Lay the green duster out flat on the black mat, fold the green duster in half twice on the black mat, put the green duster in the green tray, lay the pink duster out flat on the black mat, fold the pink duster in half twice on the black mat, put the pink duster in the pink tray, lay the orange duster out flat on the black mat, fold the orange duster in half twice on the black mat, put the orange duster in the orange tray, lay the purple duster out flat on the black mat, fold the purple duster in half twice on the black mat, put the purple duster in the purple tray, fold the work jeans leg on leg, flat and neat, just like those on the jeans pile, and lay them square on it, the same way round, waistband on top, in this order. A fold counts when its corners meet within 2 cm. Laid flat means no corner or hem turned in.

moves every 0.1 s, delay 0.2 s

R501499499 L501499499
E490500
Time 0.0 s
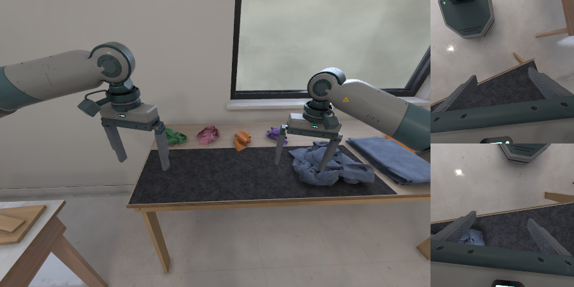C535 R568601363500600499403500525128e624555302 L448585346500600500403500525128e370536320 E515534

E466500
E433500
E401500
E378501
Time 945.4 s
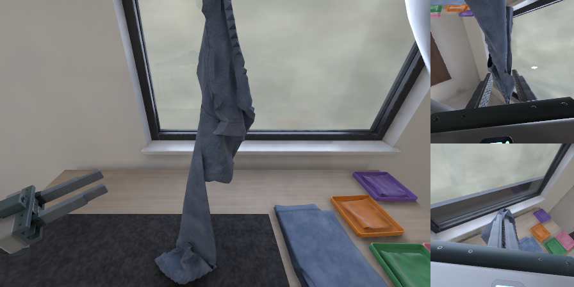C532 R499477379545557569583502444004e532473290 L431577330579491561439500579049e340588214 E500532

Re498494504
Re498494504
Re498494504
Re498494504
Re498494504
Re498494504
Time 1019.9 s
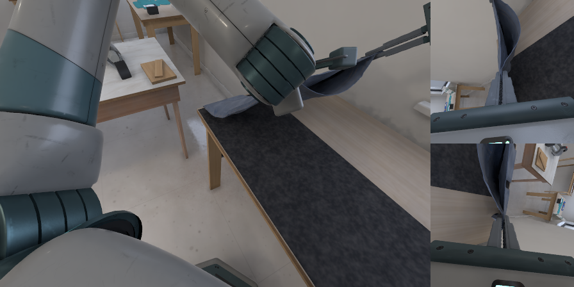C549 R617560393456570556468430563005e637534271 L544561354537552577531571437003e457494351 E529549

hold
hold
hold
hold
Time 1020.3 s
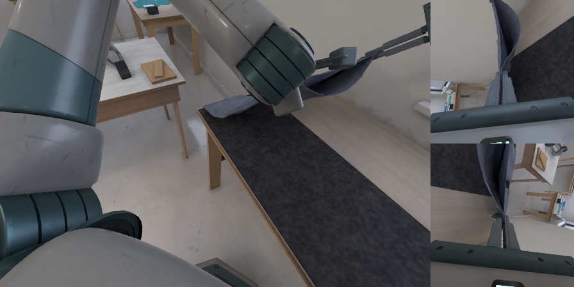C549 R617560393456570556468430563005e637534271 L544561354537552577531571437003e457494351 E529549

hold
hold
hold
hold
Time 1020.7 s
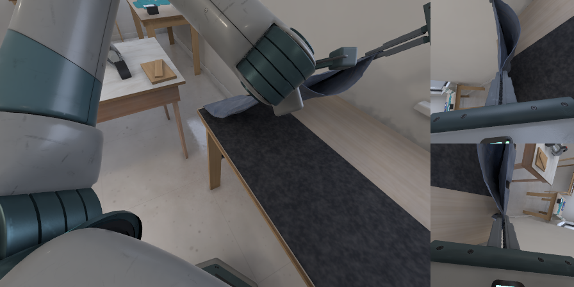C549 R617560393456570556468430563005e637534271 L544561354537552577531571437003e457494351 E529549

hold
hold
hold
hold
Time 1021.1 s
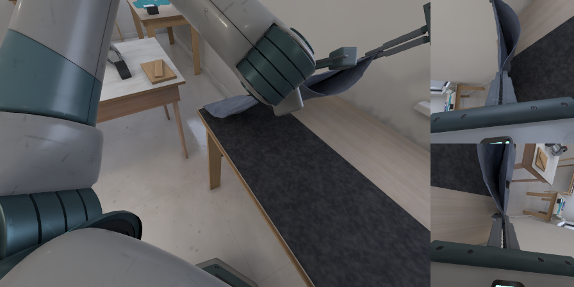C549 R617560393456570556468430563005e637534271 L544561354537552577531571437003e457494351 E529549

hold
hold
hold
hold
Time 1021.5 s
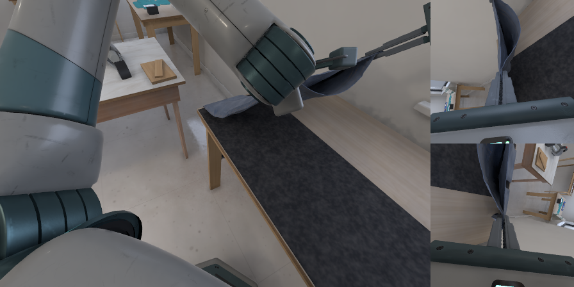C549 R617560393456570556468430563005e637534271 L544561354537552577531571437003e457494351 E529549

hold
hold
hold
hold
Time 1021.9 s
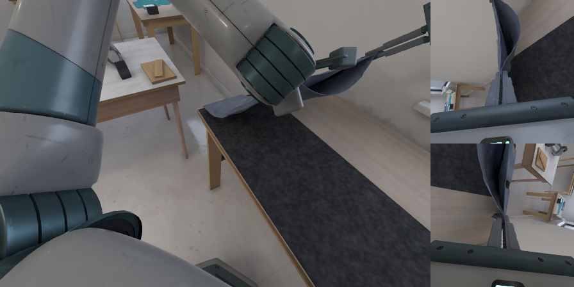C549 R617560393456570556468430563005e637534271 L544561354537552577531571437003e457494351 E529549

hold
hold
hold
hold
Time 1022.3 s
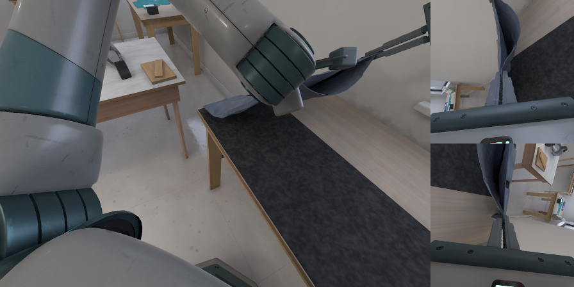C549 R617560393456570556468430563005e637534271 L544561354537552577531571437003e457494351 E529549

hold
hold
hold
R500506496 L500506496
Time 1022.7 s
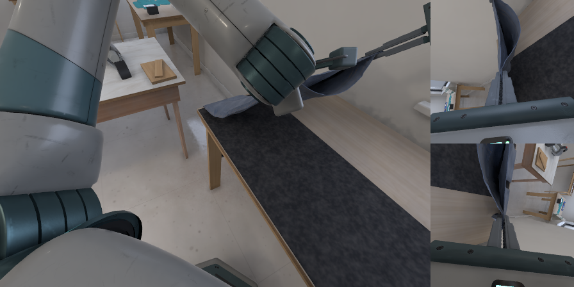C549 R617560393456570556468430563005e637534271 L544561354537552577531571437003e457494351 E529549

R502515493 L501515495
R504527492501500500500 L502528493501500500500
R505536492501500501500 L503537492
R506542491502500501500 L503543491502500501500
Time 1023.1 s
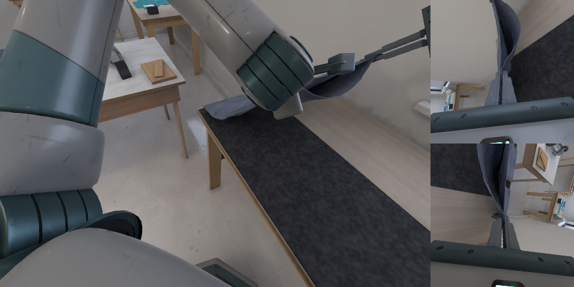C549 R618564392456570556468430563005e639536270 L544565353538552577531571437003e460496352 E529549

R506545490 L503546491
R506545489502500501500 L502547491
R505545488 L501547491501500500500
R505546489501501501500 L502547492502500501500
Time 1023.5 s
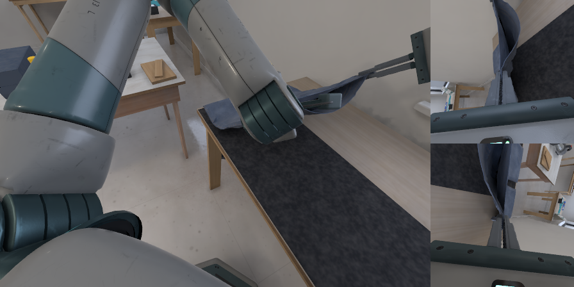C549 R619578389455569557468428562005e643545265 L545579351537551578531572438003e471505355 E529549

R504546490501501501500 L503547493
R504546491 L504547492
R503544492502500501500e504526492 L503545492501500500500
R502537493 L502537493
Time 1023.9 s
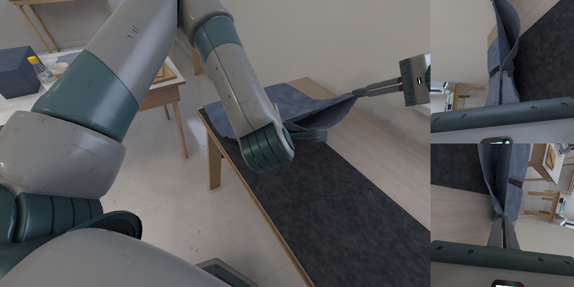C549 R621593386455568558470427561005e646554261 L547594349537550579530574439003e482517357 E529549

R502528495 L500527494501500500500
R501517497 L499516496501500500500
hold
hold
